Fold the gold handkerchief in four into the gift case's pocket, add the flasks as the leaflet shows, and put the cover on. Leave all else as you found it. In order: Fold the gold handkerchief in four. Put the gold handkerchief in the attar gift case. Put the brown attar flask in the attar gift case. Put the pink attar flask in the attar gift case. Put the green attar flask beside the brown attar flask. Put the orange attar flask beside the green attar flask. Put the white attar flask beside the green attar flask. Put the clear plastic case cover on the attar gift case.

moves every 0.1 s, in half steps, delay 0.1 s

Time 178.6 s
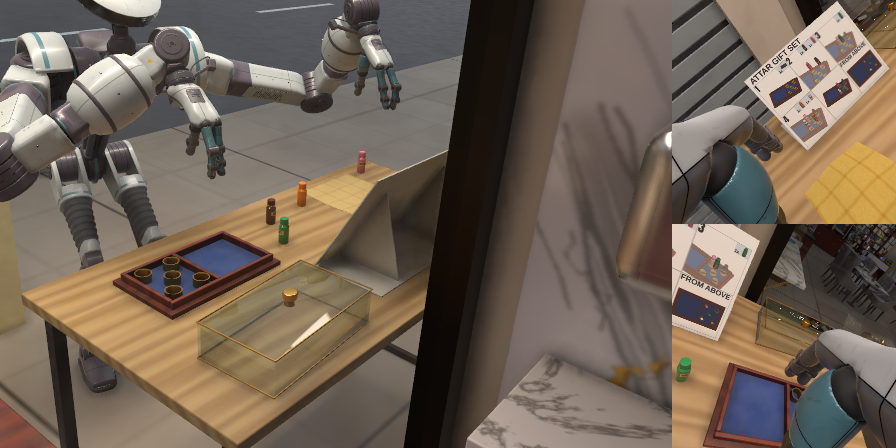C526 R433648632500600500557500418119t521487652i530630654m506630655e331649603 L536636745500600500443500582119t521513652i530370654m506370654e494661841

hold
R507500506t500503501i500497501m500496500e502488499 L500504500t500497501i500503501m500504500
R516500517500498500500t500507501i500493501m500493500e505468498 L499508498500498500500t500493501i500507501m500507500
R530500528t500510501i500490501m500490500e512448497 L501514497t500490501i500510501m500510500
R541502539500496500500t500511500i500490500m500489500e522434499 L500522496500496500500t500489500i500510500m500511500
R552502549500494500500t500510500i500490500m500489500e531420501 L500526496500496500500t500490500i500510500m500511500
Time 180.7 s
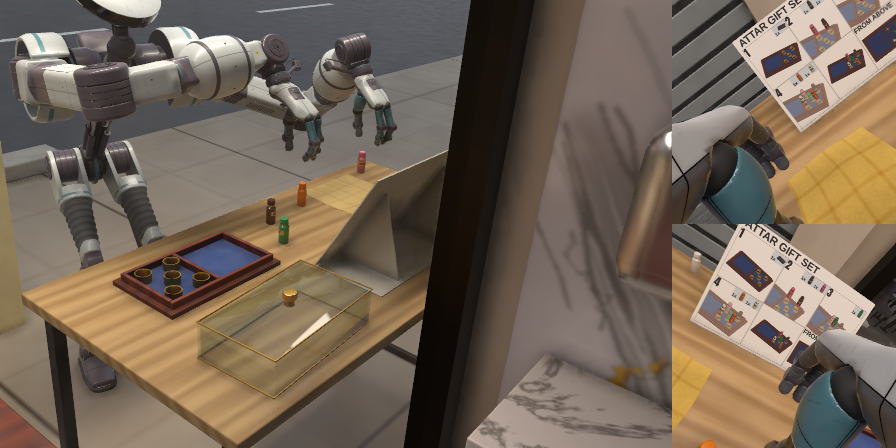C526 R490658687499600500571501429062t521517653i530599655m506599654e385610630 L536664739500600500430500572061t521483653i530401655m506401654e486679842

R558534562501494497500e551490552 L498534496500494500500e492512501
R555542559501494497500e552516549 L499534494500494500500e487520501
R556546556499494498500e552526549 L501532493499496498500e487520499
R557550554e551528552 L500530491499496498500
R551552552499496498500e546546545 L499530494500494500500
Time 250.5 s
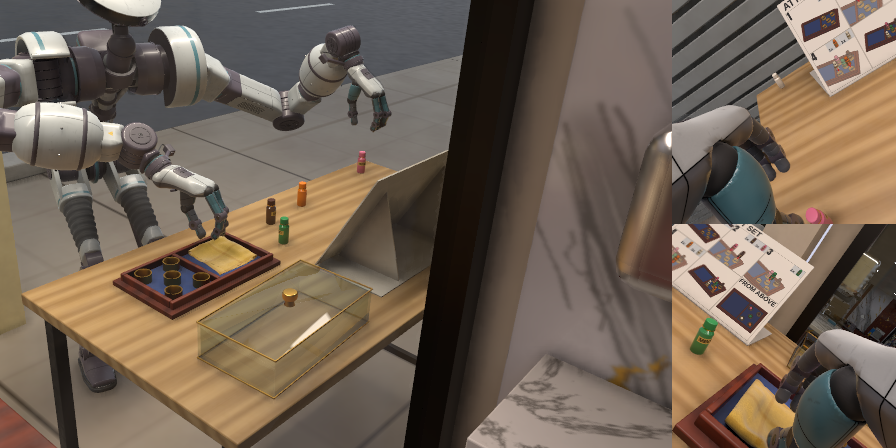C526 R438685617529595485585468458030t521533653i530584655m506583654e291621601 L534662768500600500419500558052t521478653i530406655m506406654e471684857

R500492500501500502500
R500494500
R500498500501500502500
hold
R500500500
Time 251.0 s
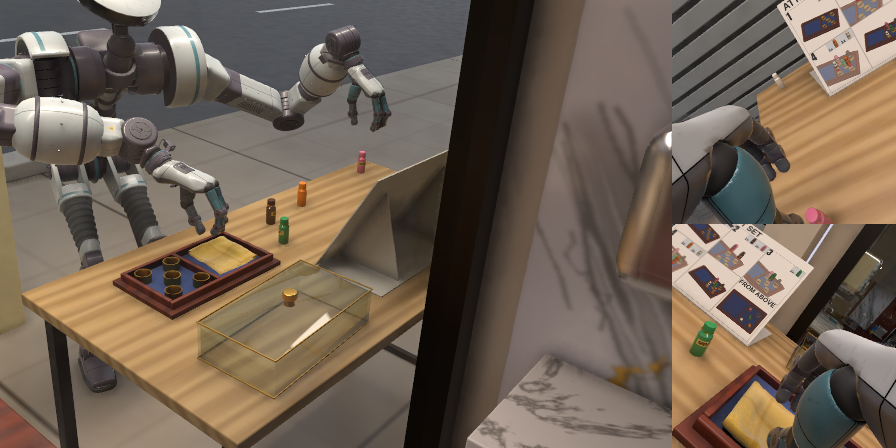C526 R438684617528595486585469458030t521533653i530584655m506583654e291619602 L534662768500600500419500558052t521478653i530406655m506406654e471684857

hold
R500498500t500499500i500501499m500501500
R502490504501500502500t500495500i500504499m500505500
R504480509502502504500t500492500i500508500m500508500
R507464516503502507500t500492500m500507500e521458502
R511454524504502509500e528448505
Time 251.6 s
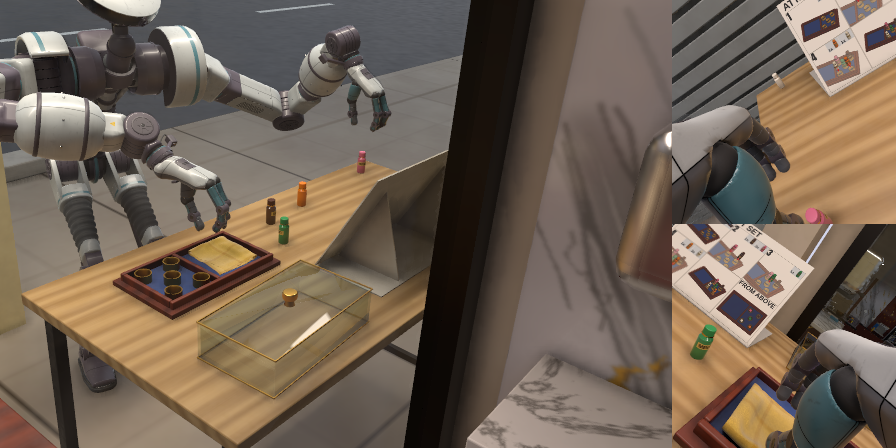C526 R438680619525596487586472457044t521526653i530590655m506590654e293615602 L534662768500600500419500558052t521478653i530406655m506406654e471684857

R519452538506502513500m500502500e544446505
R527462551508502514500e564448507
R536482561509504516500e579456506
R541494563506504515500e586466508
R543502566506502515500e586476508
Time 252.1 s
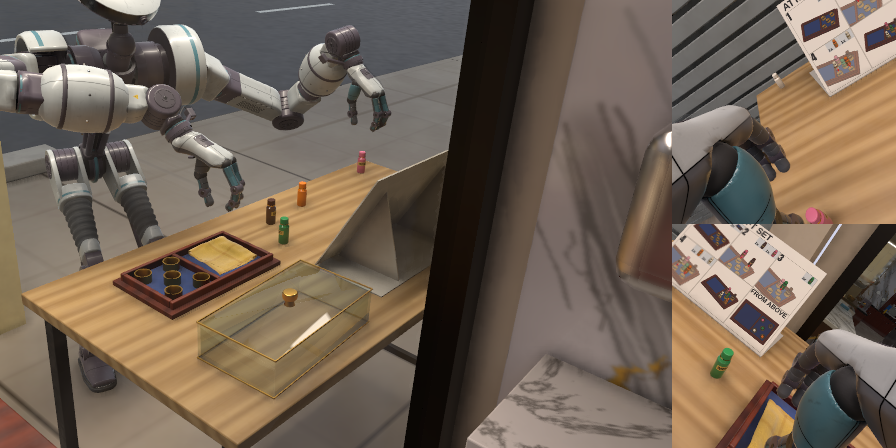C526 R445672633513599493587485453047t521524653i530591655m506592654e310604603 L534662768500600500419500558052t521478653i530406655m506406654e470684857

R544496564505502511500e584474513
R542496565504502509500e583478516
R542502565504502509500e582486516
R546500565505502507500e581486519
R546504565505502507500e581490521
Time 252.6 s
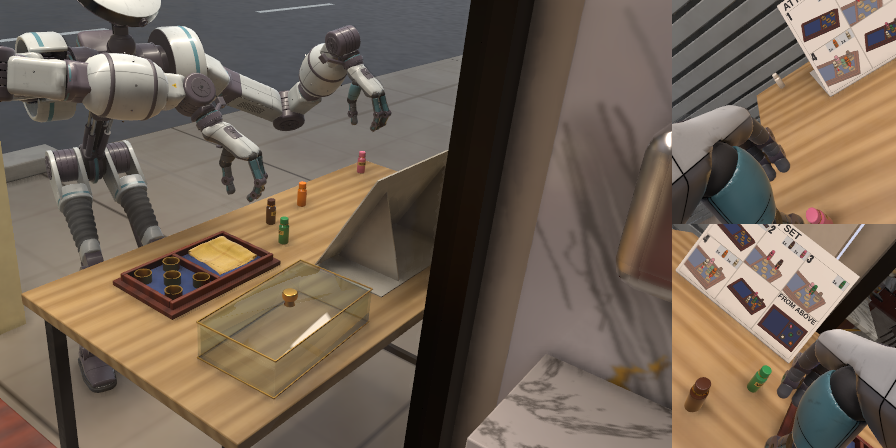C526 R457672650504600497587495451047t521524653i530591655m506592654e332599607 L534662768500600500419500558052t521478653i530406655m506406654e471684857

R545502563502502505500e580492523
R546504560502502504500e577494525
R540506557e568498525
R537502549501500502500e556494523
R527502536
